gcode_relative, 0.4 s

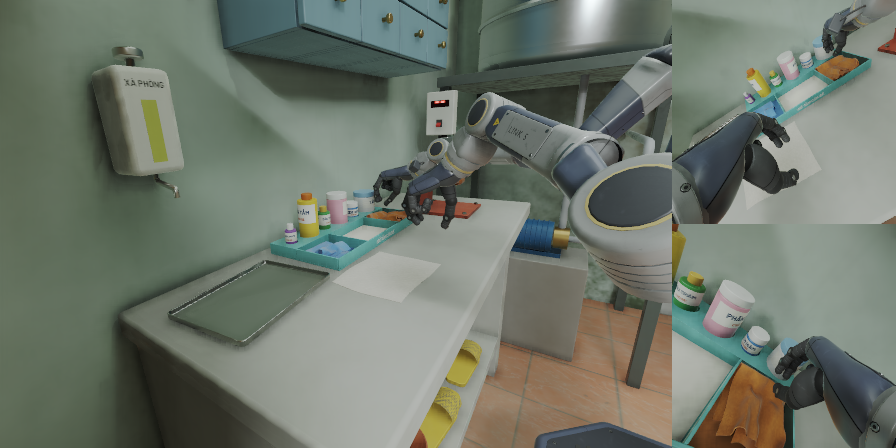R 747 -184 74, 38 0 -92, 92 1 38, 12, tips 15 33 124, 24 60 125, 6 60 125, -10 40 66, -22 39 59. L 484 93 113, 4 -19 -98, -100 6 -5, 42, tips 15 -18 124, 24 -75 125, 6 -75 125, -10 -41 66, -21 -39 59. Base. Camera 250 731 312, 58 -76 -29, -81 -59 -5

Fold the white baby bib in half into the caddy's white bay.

T1 G91 G1 X-23.1 Y-0.1 Z17.4 A-0.1 B6.5 C0.0 S12.3
T2 G91 G1 X0.0 Y0.0 Z0.0 A0.0 B0.0 C0.0 S41.7
